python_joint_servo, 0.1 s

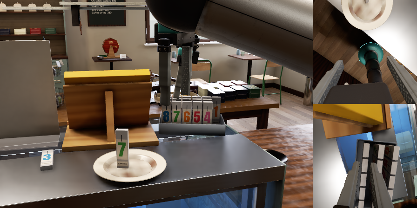R joints 97 43 -90 68 -87 87 1, 539 -249 124, 16 7 -98, 42 -91 0, 19. L joints 112 27 -90 93 -70 99 -112, 398 50 205, 0 0 -100, 0 -100 0, 80. Torso joints 531. Camera 128 611 360, 47 -84 -27, -87 -49 0
right.servo_j([1.700, 0.746, -1.562, 1.193, -1.523, 1.520, 0.014])
right.gripper.move(0.019)
left.servo_j([1.946, 0.466, -1.568, 1.626, -1.224, 1.720, -1.952])
left.gripper.move(0.080)
torso.move(0.531)

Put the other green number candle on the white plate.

right.servo_j([1.669, 0.749, -1.585, 1.196, -1.520, 1.478, 0.012])
left.servo_j([1.949, 0.464, -1.567, 1.623, -1.221, 1.723, -1.953])
torso.move(0.530)
